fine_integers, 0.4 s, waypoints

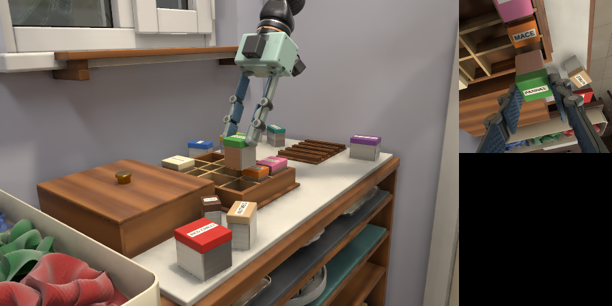R 523 145 931, 1 50 -87, -100 2 0, 40. Camera 112 670 1080, 62 -74 -27, -77 -64 -3
52282,14545,93092,-19057,19412,5106,3979

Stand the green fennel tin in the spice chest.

51927,15288,92492,-19040,19407,5131,3011
